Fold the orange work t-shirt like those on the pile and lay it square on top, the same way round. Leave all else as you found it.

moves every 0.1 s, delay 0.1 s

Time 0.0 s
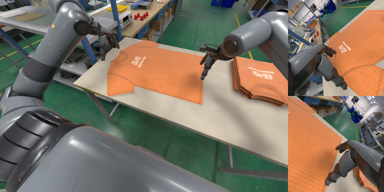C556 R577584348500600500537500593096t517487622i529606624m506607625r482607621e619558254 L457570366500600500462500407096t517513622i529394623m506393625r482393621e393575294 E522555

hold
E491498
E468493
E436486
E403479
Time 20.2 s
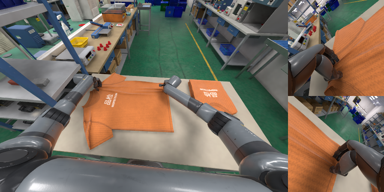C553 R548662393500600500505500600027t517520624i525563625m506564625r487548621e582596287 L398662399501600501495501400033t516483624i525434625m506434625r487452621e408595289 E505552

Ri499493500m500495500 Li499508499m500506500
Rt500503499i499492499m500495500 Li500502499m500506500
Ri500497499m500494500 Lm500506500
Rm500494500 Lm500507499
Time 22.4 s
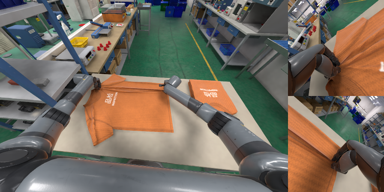C553 R548662393500600500505500600000t517532623i524549624m506547624r487547621e582596287 L398662399500600501495501400002t517467623i524450624m506448624r487452621e408595289 E505552

Rt504530487 Lt503472489i499516493m500510495
Ri499483492 Lm500511495
R501504500t504531487 L499505499i499517492
Lt503471488i499517492m500511495
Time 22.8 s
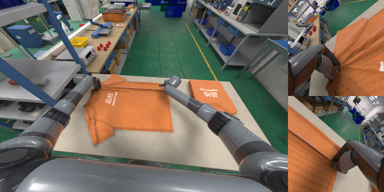C553 R548662393500600500505500600000t517532623i524548624m506547624r487547621e582596287 L398662399500600501495501400000t517467623i524451624m506449625r487452621e408595289 E505552

Lm500511495
Li499517492
L499505499m500511495
Lt504470488i499517492
Lm500511495
hold
Lt504469487i499518491
Lm500511494
hold
hold
R500501501
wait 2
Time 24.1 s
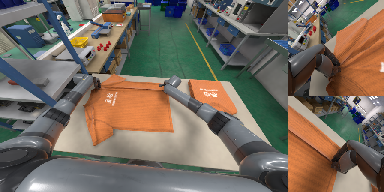C553 R548662392500600500505500600000t517532624i524548624m506547624r487547621e582596286 L398662399500600501495501400000t517468624i524452624m506450625r487452621e408595289 E505552

L499505498
hold
R500501501
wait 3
Rt503529489i499485493m500493496r500502500
Rt501512497i500502500m500509501r499515502
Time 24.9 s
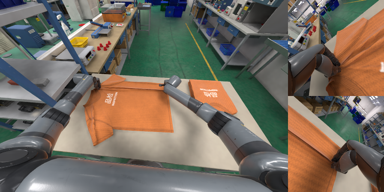C553 R548662392500600500505500600000t517532624i524548624m506547624r487547621e582596286 L398662399500600501495501400000t517468624i524451624m506450625r487452621e408595288 E505552

Rt500485501i503528503m500528503r497532502
Rt500469500i504542501m500537501r496539500
Rt500466500i503535500m500537499r497527498
Rt500481499i503526496m500528496
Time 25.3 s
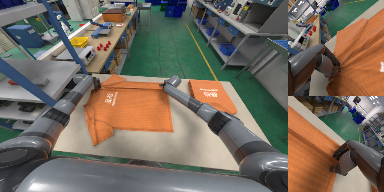C553 R548662393500600500505500600047t517513625i526578627m506577626r484583623e582596287 L398662399500600501495501400000t517468624i524451624m506450625r487452621e408595289 E505552

Rt500494499i502517495m500519496r499505499
Ri501512496
Ri500500501m500502500
Ri499493502m500494502
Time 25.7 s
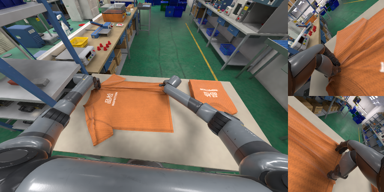C553 R548662392500600500505500600081t517502623i529600622m506600622r483591621e582596286 L398662399500600500495500400000t517468624i524451624m506451625r487452621e408595288 E505552

Ri499492502m500492502
Rm500494502
R499500500i500498501m500496501
hold
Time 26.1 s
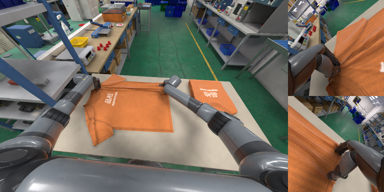C553 R548662392500600500505500600074t517502623i528592624m506593624r483591621e581596286 L398662399500600500495500400000t517468624i524451624m506451625r487452621e408595288 E505552

Rm500498500
Rm500498500
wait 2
R500499500500499500500
R501498500500497500500
R501496501500496500500
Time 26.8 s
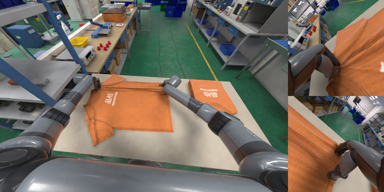C553 R548662392500600500504500600073t517502623i528591625m506591625r483591621e582596286 L398662399500600500495500400000t517468624i524452624m506451625r487452621e408595288 E505552

R500493501500496500500m500501500
R500492501500495500500
R501493500499494500500
R501495500499491500500
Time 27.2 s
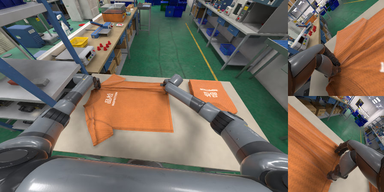C553 R548659392500600500498500600073t517502623i528591625m506591625r483591621e584595286 L398662399500600500495500400000t517468624i524451624m506451625r487452621e408595288 E505552

R501497500500487500500
R501499499500484500500
R502499499500483500500
R502499499500481501500
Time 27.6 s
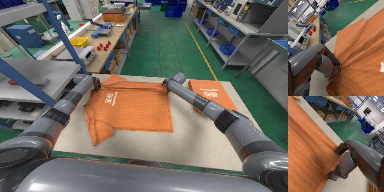C553 R549658392500600500479500598073t517502623i528591625m506591625r483591621e587592286 L398662399500600500495500400000t517468624i524451624m506451625r487452621e408595288 E505552

R503500498500481501500
R503500498500481500500
R502500498500482500500
R501501499499483500500
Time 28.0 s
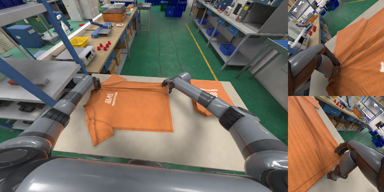C553 R550657391500600500452500588073t517502623i528591625m506591625r483591621e590588288 L398662399500600500495500400000t517468624i524451624m506451625r487452621e408595288 E505552

R501502499499485500500
R500501500500488500500
R500503499500490500500
R499504500500491500500
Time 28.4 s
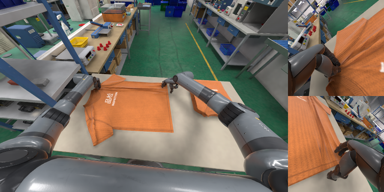C553 R551658390500600500434500575073t517502623i528591625m506591625r483591621e588586290 L398662399500600500495500400000t517468624i524451624m506451625r487452621e408595288 E505552

R499505500500492500500
R500505500500493500500
R499504499500494500500
hold
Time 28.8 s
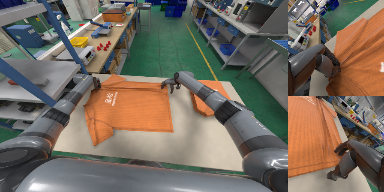C553 R551660390499600500425499566073t517502623i528591625m506591625r483591621e585586293 L398662399500600500495500400000t517468624i524451624m506451625r487452621e408595288 E505552

hold
hold
R499500501500499500500t500505500i500497500m500496500r500497500
R499502501501499501500t500506500i500496500m500495500r500496500
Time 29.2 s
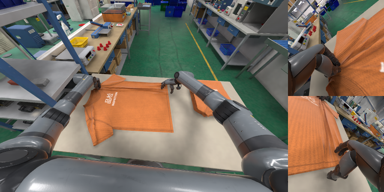C553 R551660390499600500423499564073t517502623i528591625m506591625r483591621e584586293 L398662399500600500495500400000t517468624i524451624m506451625r487452621e408595288 E505552

R499503500t500506500i500496500m500495500r500496500
R500503499501500501500t500501500i500501500m500499500r500496500
Rt500508500i500497500m500498500r501494500
R500502501t500501500m500499500r500499500
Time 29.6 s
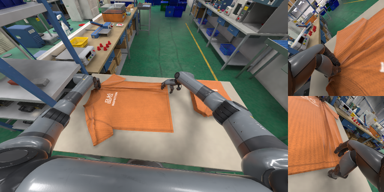C553 R551661390498600502423497563063t517507623i527588625m506586625r484586621e584586293 L398662399500600500495500400000t517468624i524451624m506451625r487452621e408595288 E505552

R499503501t500506500i500497500m500498500r500497500
R499504500t500497500m500499500r500502500
R500504500m500500499
R500504501m500501500
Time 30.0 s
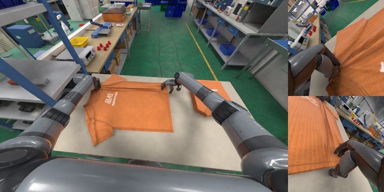C553 R550662390498600502423497563057t517511623i527585625m506585625r484584621e583587293 L398662399500600500495500400000t517468624i524451624m506451625r487452621e408595288 E505552

R500504500
hold
R501505500t499498500
hold
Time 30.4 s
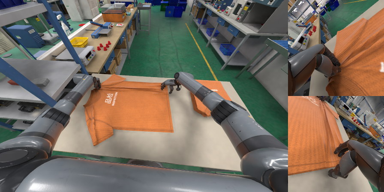C553 R550662390498600502423497563059t517510623i527585625m506585624r484585621e583587293 L398662399500600501495501400000t517468624i524451624m506451625r487452621e408595289 E505552

Rt499497500
L500505499
hold
R500504500t499504500i500497499m500496500r500497500
R498504502t500505500i499491500m500495500r501491500
R496504504i500495500m500495500r500495500
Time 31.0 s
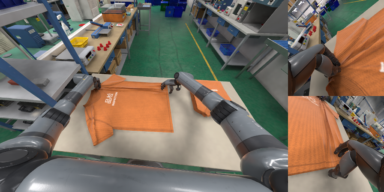C553 R550662391498600502423497563058t517509623i527583624m506584624r484584621e582586294 L398662399500600501495501400000t517467624i524451624m506451625r487452621e408595289 E505552

R494504505i500495500m500495500r500495500
R494504505i500496500m500495500r500497500
Rt500506500m500496500
Rt500509500i500497500m500499500r500495500
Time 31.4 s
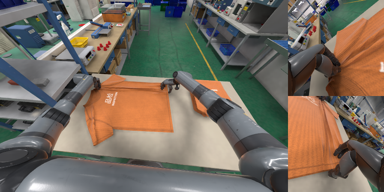C553 R548662392498600502423497563050t517509623i526575625m506576624r485577621e579586295 L398662399500600501495501400000t517467624i524451624m506451625r487452621e408595289 E505552

Rt501522498i499491499m500496500r500495499
Rt502533494i499485496m500493498r500495499
Rt503532493i499484496m500491498r500495500
R499503501t502522493i499486496m500490498r501493500
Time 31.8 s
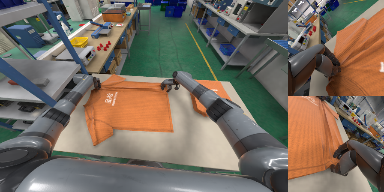C553 R548663392498600502423497563018t518533621i525564622m506571623r485571621e578586295 L398662399500600500495501400000t517468624i524451624m506451625r487452621e408595289 E505552

R497502503t501511496i499490498m500490499r501492500
R495503504t501507498i499492499m500491499r501493500
R494503505t501508498i499492499m500493500r501494500
R495503504t501506499r501494500
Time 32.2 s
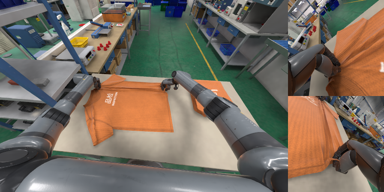C553 R546663393498600502423497563000t518542618i524556622m506560622r486562621e576585297 L398662399500600501495501400000t517467624i524451624m506451625r487452621e408595289 E505552

R497503503t501502500i500496500m500498501r500495500
Rt500499501i500498500r500495500
Rt500497502i500500501m500500502
Rt500496502i500501501r500497500
